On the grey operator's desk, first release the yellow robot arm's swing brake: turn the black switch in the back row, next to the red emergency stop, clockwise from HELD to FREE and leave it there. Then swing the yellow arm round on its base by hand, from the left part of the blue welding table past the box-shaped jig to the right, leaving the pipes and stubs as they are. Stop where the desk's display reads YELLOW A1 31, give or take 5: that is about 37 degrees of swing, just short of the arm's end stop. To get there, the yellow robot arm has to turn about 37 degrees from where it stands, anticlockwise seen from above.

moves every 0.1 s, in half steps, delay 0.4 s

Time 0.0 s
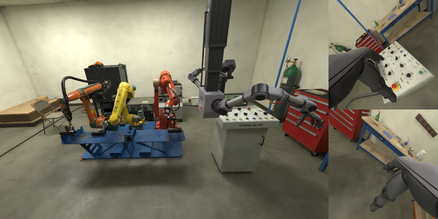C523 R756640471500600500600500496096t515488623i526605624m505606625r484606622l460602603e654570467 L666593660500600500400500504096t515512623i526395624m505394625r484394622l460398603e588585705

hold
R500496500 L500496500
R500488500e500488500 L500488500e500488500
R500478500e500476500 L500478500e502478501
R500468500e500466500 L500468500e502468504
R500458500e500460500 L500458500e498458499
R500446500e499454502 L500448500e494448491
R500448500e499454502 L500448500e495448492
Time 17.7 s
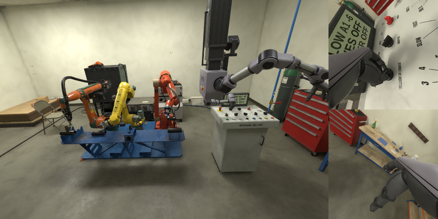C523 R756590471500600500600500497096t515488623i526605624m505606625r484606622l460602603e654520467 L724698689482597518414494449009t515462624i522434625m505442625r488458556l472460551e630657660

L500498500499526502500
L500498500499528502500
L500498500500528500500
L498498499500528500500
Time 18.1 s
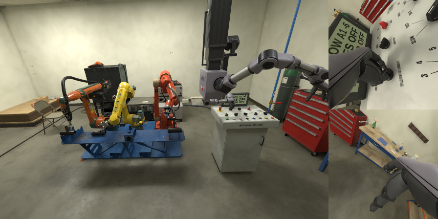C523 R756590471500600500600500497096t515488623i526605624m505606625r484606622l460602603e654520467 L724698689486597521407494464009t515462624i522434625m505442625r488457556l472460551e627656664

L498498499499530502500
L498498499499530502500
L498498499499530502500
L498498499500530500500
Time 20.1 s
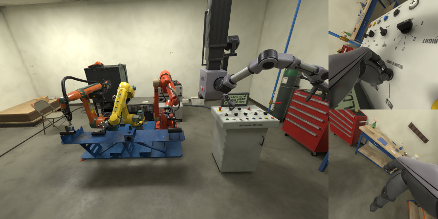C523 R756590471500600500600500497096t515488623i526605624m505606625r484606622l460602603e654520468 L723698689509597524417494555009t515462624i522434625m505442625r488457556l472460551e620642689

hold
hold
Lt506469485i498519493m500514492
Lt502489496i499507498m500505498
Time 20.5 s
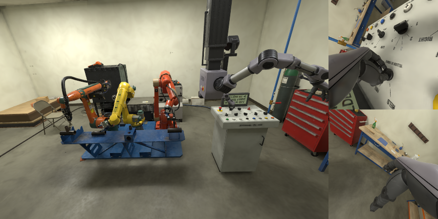C523 R756590471500600500600500497096t515488623i526605624m505606625r484606622l460602603e654520468 L723698689510597523421494560009t514462624i522434625m505442625r488457556l472460551e620641691

Lt500501500i500499500m500499500
hold
L500500500i500498500
Lt500500499i500498500m500500499
Lt500502499i500496500m500498499
Lt501508500i501493500m500493500r500501503l500501502
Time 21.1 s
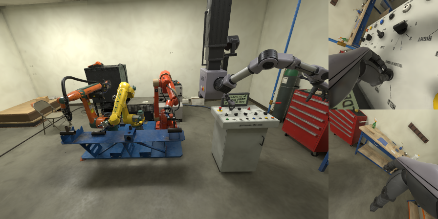C523 R756590471500600500600500496096t515488623i526605624m505606625r484606622l460602603e654520467 L723698689510597523421493561012t514464624i522435625m505440626r488457556l472460551e620641691

Lt501513500i501492500m500490500r500502506l501502505
Lt501509500i500495500m500493500r500503507l501502506
Lt500504500i500499500m500497500r500501505l500501505
Li500502500r500501504l500500503
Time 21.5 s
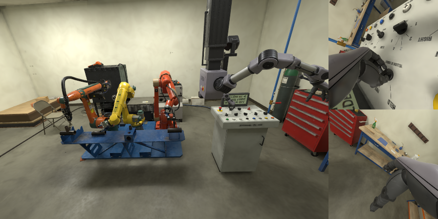C523 R756590471500600500600500496096t515488623i526605624m505606625r484606622l460602603e654520467 L723698689510597524421493561020t514468624i523430625m505437625r488457557l472460552e620641691

Ll500500502
Li500503500r500500502
Li500503500
Li500503500
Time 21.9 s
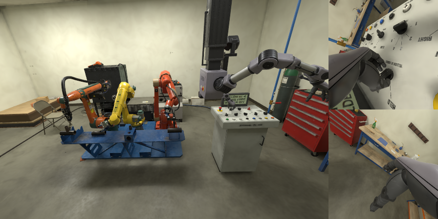C523 R756590471500600500600500496096t515488623i526605624m505606625r484606622l460602603e654520467 L723698689510597524421493561034t515476624i523426625m505430625r489460564l473462558e620642691

hold
L500498500t500503500i500498500m500497500
L500496500t500507500i501494500m500493500
L500492500t500510500i501491500m500490500
L500484500t500511500i501489500m500489500
L500476500t500511500i501489500m500489500
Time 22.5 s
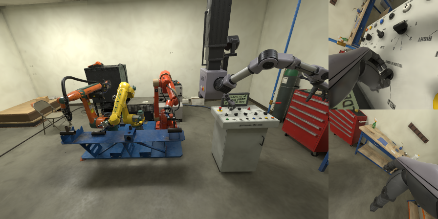C523 R756590471500600500600500497096t515488623i526605624m505606625r484606622l460602603e654520467 L723698689510597524421493561032t515477624i523429625m505429625r489460566l473462559e620641691

L501468498t500511500i501489500m500490500
L502464497t500511500i501489500m500489500
L504458498498500499500t500511500i501489500m500489500
L505454499499498497500t500511500i501489500m500489500
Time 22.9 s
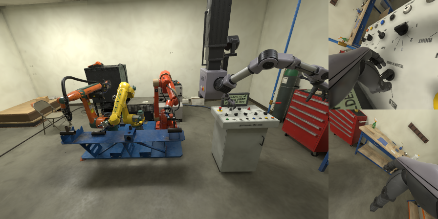C523 R756590471500600500600500497096t515488623i526605624m505606625r484606622l460602603e654520467 L723694689510597524421493561058t515489624i524417625m505417625r489460566l473462559e620640693

L507450500500496496500t500511499i501491500m500489500
L508452498500494493500t500509499i501492499m500491500
L508450498499490490500
L508450498498490487500
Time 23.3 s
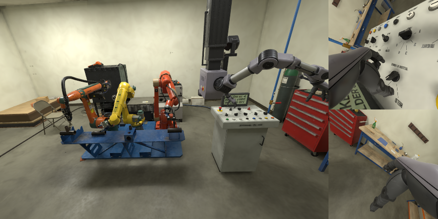C523 R756590471500600500600500497096t515488623i526605624m505606625r484606622l460602603e654520467 L724686688511597524420494560086t515503624i525402625m505403625r489460566l473462559e620635698

L509448494498488487500
L510448492499486486500
L511450490500486484500
L511450490500486481500
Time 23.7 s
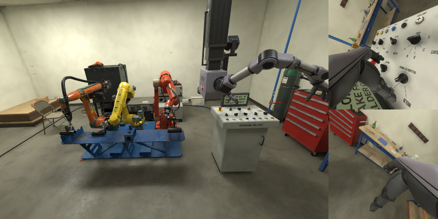C523 R756590471500600500600500497096t515488623i526605624m505606625r484606622l460602603e654520467 L726675688516596524417500555096t515512623i526395625m505394625r489460566l473462559e619629704

L511448493500486481500
L513448494500484481500
L512450496500484481500
L510450495498484480500
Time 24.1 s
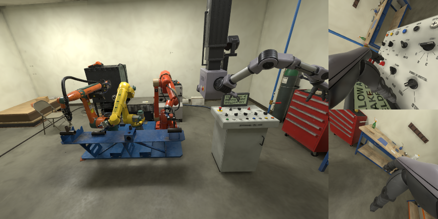C523 R756590471500600500600500497096t515488623i526605624m505606625r484606622l460602603e654520467 L728664686524594526412510547096t515512623i526395625m505394625r489460566l473462559e617624707

L508450495500484481500
L508452495499484483500
L508452498499486483500
L506454501500488484500
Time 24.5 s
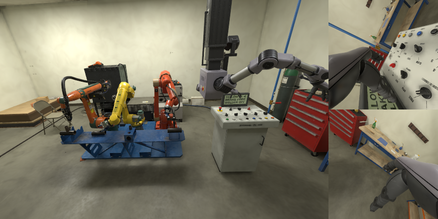C523 R756590471500600500600500497096t515488623i526605624m505606625r484606622l460602603e654520467 L731653685534590528409522536096t515512623i526395625m505394625r489460566l473462559e617622708

L503456502499488486500
L502462501500488488500
L502466501500490488500
L500472500501492491500
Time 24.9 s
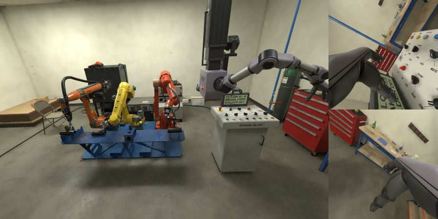C523 R756590471500600500600500497096t515488623i526605624m505606625r484606622l460602603e654520467 L733643685541585532410534526096t515512623i526395625m505394625r489460566l473462559e617622708

L500480500501494494500
L500486500500496496500
hold
hold
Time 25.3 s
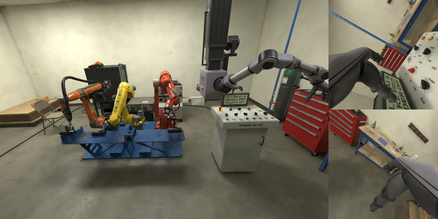C523 R756590471500600500600500497096t515488623i526605624m505606625r484606622l460602603e654520467 L733636685545582535411541520096t515512623i526395625m505394625r489460566l473462559e618622709

hold
hold
Lt505497501i500497499m500499500
Lt532478502i501488494m500492499r500501507l500501502
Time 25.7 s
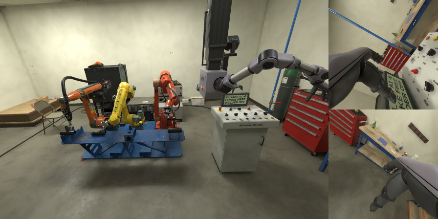C523 R756590471500600500600500497096t515488623i526605624m505606625r484606622l460602603e654520468 L733634685546581536411543518096t515512623i526395625m505394625r489460566l473462559e618623708

Lt556448490i503473484m500478494r500492533l501502514
Lt554421470i504468477m500465486r497450553l496478540
Lt518412454i503475480m500468484r492406531l487434537
Lt485432460i501489489m500479487r491406496l483420512
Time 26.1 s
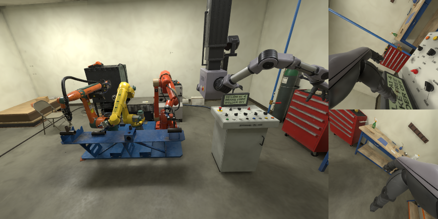C523 R756590471500600500600500497096t515488623i526605624m505606625r484606622l460602603e654520467 L733634685546581536411543518096t525507625i526391623m505391625r489460568l473462560e618623708

Li501495495m500488489
Li500498497l495478487
Lt493496499i500498498m500500499r499495495l498492493
Li500498497m500501500l499494494 B499499500
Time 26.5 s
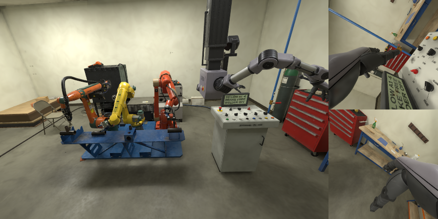C523 R756590471500600500600500497096t515488623i526605624m505606625r484606622l460602603e654520467 L733634685546581536411543518038t572410581i530362603m505353609r482375614l462405603e618623708

Li500497496m500496495r500499499 B496497500
Li500500499 B491495500
Li500497496 B485491500
B481488500
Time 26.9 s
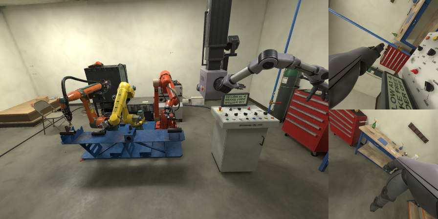C523 R756590471500600500600500497096t515488623i526605624m505606625r484606622l460602603e654520467 L733634685546581536411543518026t556396575i530359600m505352608r480356598l456380588e618623708

Lm500501500 B476485500
B471482500
Lm500497496 B467479500
B463477500
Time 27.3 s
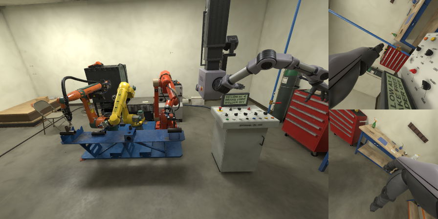C523 R750590468500600500600500497096t515488623i526605624m505606625r484606622l460602603e649520464 L728634682546581536411543518027t555396575i530360601m505349606r480355598l456378585e612623705

Lm500494493 B459475500
B454472501
B452470501
Lm500501500 B448467500
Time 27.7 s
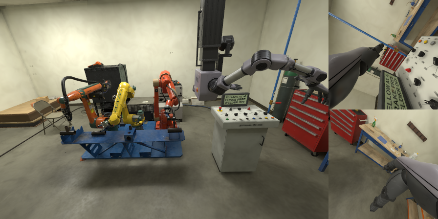C523 R737590460500600500600500497096t515488623i526605624m505606625r484606622l460602603e635520456 L714634674546581536411543518026t555396575i530360601m505351607r480355598l456378585e599623697

B446466500
Lm500497495 B443465500
B440463500
B439462500
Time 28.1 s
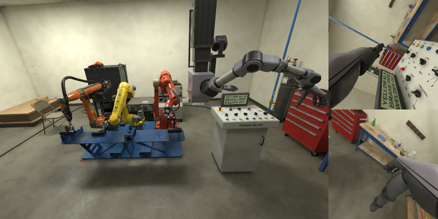C523 R716590448500600500600500497096t515488623i526605624m505606625r484606622l460602603e614520445 L693634662546581536411543518026t555396575i530360601m505350606r480355598l456378585e578623685

B436460500
B435459501
B434459501
Lm500501500 B434459500
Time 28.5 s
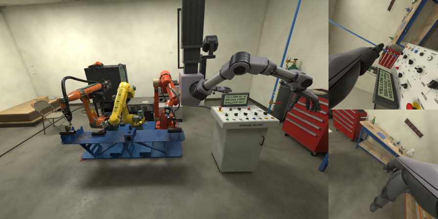C523 R691590434500600500600500497096t515488623i526605624m505606625r484606622l460602603e590520430 L668634648546581536411543518026t555396575i530360601m505350606r480355598l456378585e553623671

Lm500497496 B435460500
B436460500
B436460500
B438461500
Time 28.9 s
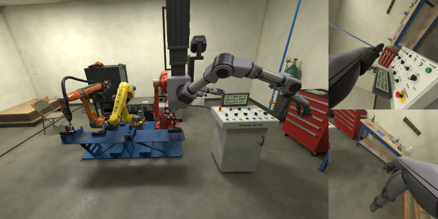C523 R663590417500600500600500497096t515488623i526605624m505606625r484606622l460602603e561520414 L640634632546581536411543518026t555396575i530360601m505351607r480355598l456378585e524623654

B439461501
B441463501
B442464500
B446467500
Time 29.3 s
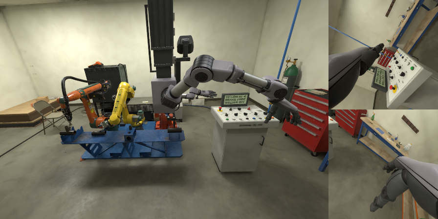C523 R636590402500600500600500497096t515488623i526605624m505606625r484606622l460602603e534520398 L612634616546581536411543518026t555396575i530360601m505350606r480355598l456378585e497623638

B449468500
B451470500
B456472500
B459474500
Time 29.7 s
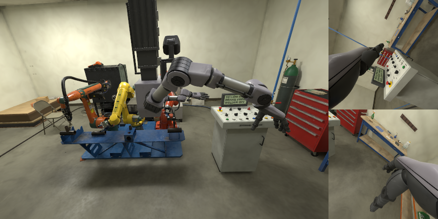C523 R614590389500600500600500497096t515488623i526605624m505606625r484606622l460602603e515520387 L590634603546581536411542518026t555396575i530360601m505350606r480355598l456378585e478623627

B463477500
B466480500
B471482500
B476485500
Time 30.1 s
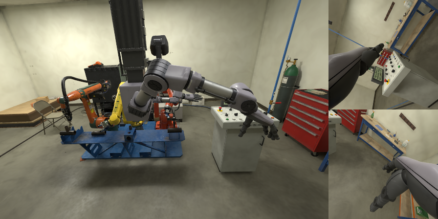C523 R592590376500600500600500497096t515488623i526605624m505606625r484606622l460602603e490520372 L568634590546581536411543518026t555396575i530360601m505350606r480355598l456378585e453623613

B481488500
B486491500
B491494500
hold
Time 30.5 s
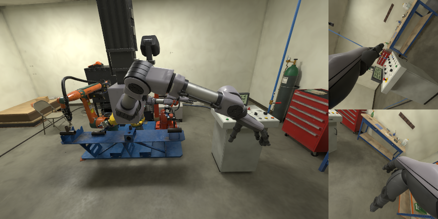C523 R579590369500600500600500497096t515488623i526605624m505606625r484606622l460602603e477520365 L555634583546581536411543518026t555396575i530360601m505350606r480355598l456378585e440623605

B499503504
B500510511
B500518521
B500527531
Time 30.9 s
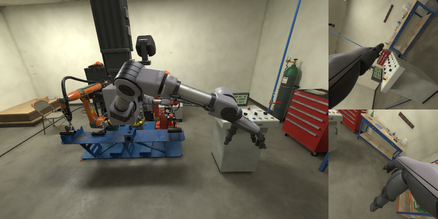C523 R575590366500600500600500497096t515488623i526605624m505606625r484606622l460602603e473520362 L551634580546581536411543518026t555396575i530360601m505350606r480355598l456378585e436623603

B500535540
B500543548
B499550556
B498556564
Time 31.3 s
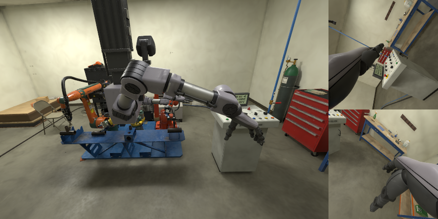C523 R581590380500600500600500502096t515488623i526605624m505606625r484606622l460602603e479520371 L545634593544581538410543513026t555396575i530360601m505350606r480355598l456378585e429623609

B498560569
B498565574
B498569578
B497572582
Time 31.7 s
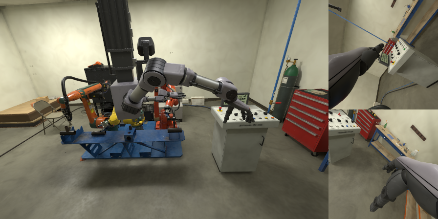C523 R592590419500600500599500516096t515488623i526605624m505606625r484606622l460602603e491520392 L529634625539581544410543501026t555396575i530360601m505350606r480355598l456378585e414623623

B496573583
B496573584
B497574584
B497572582
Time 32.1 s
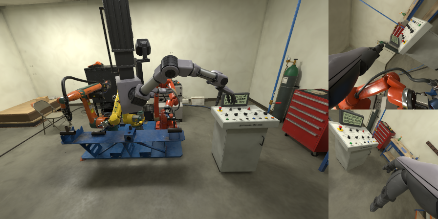C523 R600590492500600500592500540096t515488623i526605624m505606625r484606622l460602603e509520446 L487634676527581552412543478026t555396575i530360601m505350606r480355598l456378585e373623647

B497569579
B498565575
B498562570
B499558565
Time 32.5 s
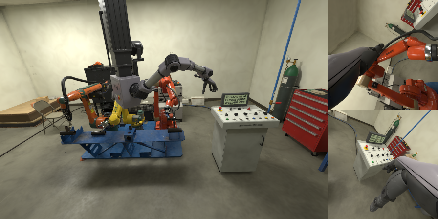C523 R589590564500600499579500561096t515488623i526605624m505606625r484606622l460602603e512520497 L435634715513581557420543458026t555396575i530360601m505350606r480355598l456378585e331623659

B499551558
B499543550
B500536541
B500529533
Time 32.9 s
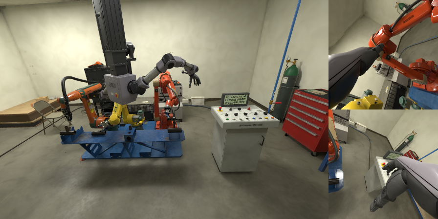C523 R569590615500600499567500574096t515488623i526605624m505606625r484606622l460602603e508520530 L390634735503581558429543444026t555396575i530360601m505350606r480355598l456378585e303623661

B500521524
B500512515
hold
hold
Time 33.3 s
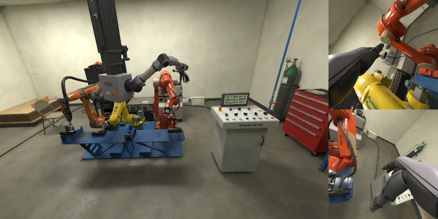C523 R546590653500600500555500584096t515488623i526605624m505606625r484606622l460602603e496520565 L351634745494581558438543434026t555396575i530360601m505350606r480355598l456378585e272623658

hold
hold
hold
hold
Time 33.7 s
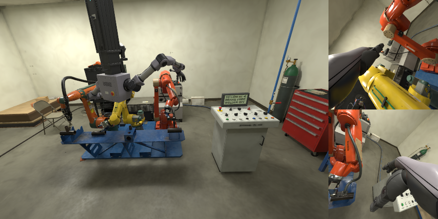C523 R542590659500600500553500585096t515488623i526605624m505606625r484606622l460602603e495520569 L345634746492581558440543432026t555396575i530360601m505350606r480355598l456378585e268623657

L499500502
L499498506
L495496511501498498500
L494494517502496497500
L491494523502494497500
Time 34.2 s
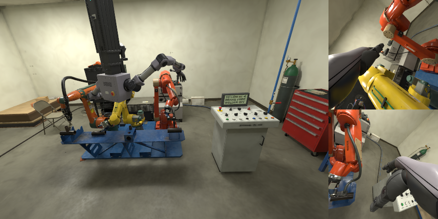C523 R542590659500600500553500585096t515488623i526605624m505606625r484606622l460602603e495520569 L345634746492581558440543432026t555396575i530360601m505350606r480355598l456378585e268623657

L488492528502494497500
L486490534502492497500
L483486539503492495500
L482486541502490492500
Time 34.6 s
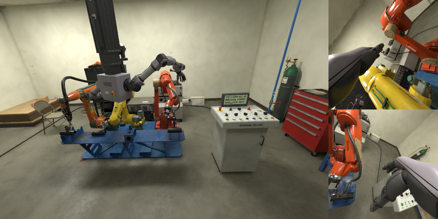C523 R542590659500600500553500585096t515488623i526605624m505606625r484606622l460602603e495520569 L344633749492581558442544431026t555396575i530360601m505350606r480355598l456378585e268621659

L477482542503490495500
L476480546502488492500
L476476551504488490500
L472474553504488490500
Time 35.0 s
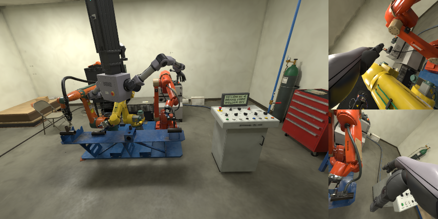C523 R542590659500600500553500585096t515488623i526605624m505606625r484606622l460602603e495520569 L341631756492580559448547429026t555396575i530360601m505350606r480355598l456378585e268619663

L469472551504486490500
L464472551503484488500
L462472551503484488500
L456470553503484488500
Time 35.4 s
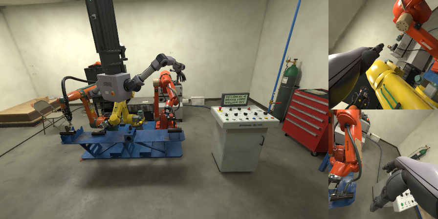C523 R542590659500600500553500585096t515488623i526605624m505606625r484606622l460602603e495520569 L336626766492580560457551426026t555396575i530360601m505350606r480355598l456378585e269616667

L456468548502484485500
L455468547502484485500
L450470547500482484500
L449472546500482481500
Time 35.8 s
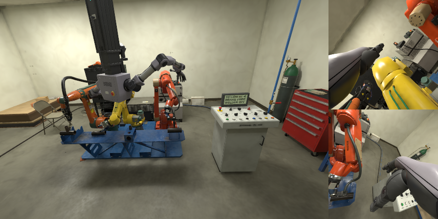C523 R542590659500600500553500585096t515488623i526605624m505606625r484606622l460602603e495520569 L328620777492580560470555422026t555396575i530360601m505350606r480355598l456378585e269613672

L448474543500482481500
L444476541501482479500
L445478539499482478500
L440480536499482478500
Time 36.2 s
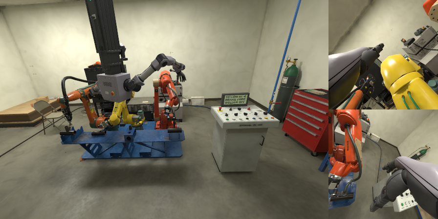C523 R542590659500600500553500585096t515488623i526605624m505606625r484606622l460602603e495520569 L318614787494580559486558420026t555396575i530360601m505350606r480355598l456378585e269609675

L444486531497482477500
L442492526496482476500
L446498523496484476500
L448504520494484475500
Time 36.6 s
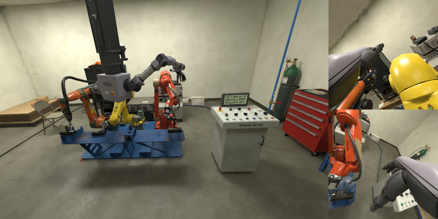C523 R542590659500600500553500585096t515488623i526605624m505606625r484606622l460602603e495520569 L307609796499581558506558419026t555396575i530360601m505350606r480355598l456378585e270606678

L450508516494484475500
L452510513492484474500
L456516511492484474500
L463524508491486473500
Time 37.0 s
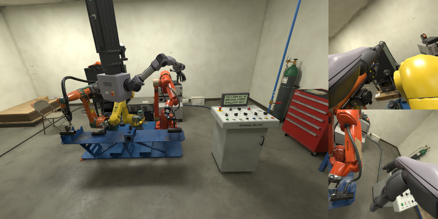C523 R542590659500600500553500585096t515488623i526605624m505606625r484606622l460602603e495520569 L297608801506582556523554419026t555396575i530360601m505350606r480355598l456378585e270603679

L466532505488486474500
L471534501488488474500
L475540499488488474500
L478546494486488473500
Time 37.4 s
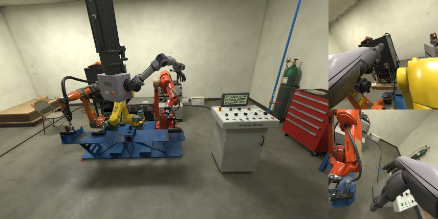C523 R542590659500600500553500585096t515488623i526605624m505606625r484606622l460602603e495520569 L286611804517583553544541420026t555396575i530360601m505350606r480355598l456378585e270601680

L485550493486490473500
L489552491485490475500
L493556489483490473500
L500558484481492474500
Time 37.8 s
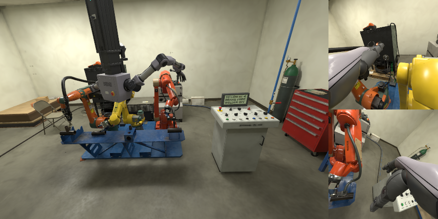C523 R542590659500600500553500585096t515488623i526605624m505606625r484606622l460602603e495520569 L281618804529583547557524422026t555396575i530360601m505350606r480355598l456378585e270601681

L504564482482494475500
L508566479482496475500
L508568475480496476500
L511566471480496476500
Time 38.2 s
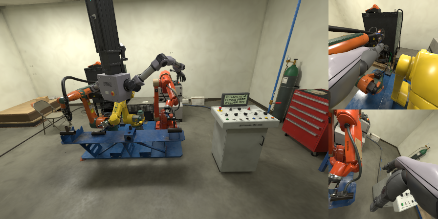C523 R542590659500600500553500585096t515488623i526605624m505606625r484606622l460602603e495520569 L279630801543581540565503424026t555396575i530360601m505350606r480355598l456378585e271603680

L514566469480496476500
L518566467480496479500
L524566465480498479500
L526564465480498479500
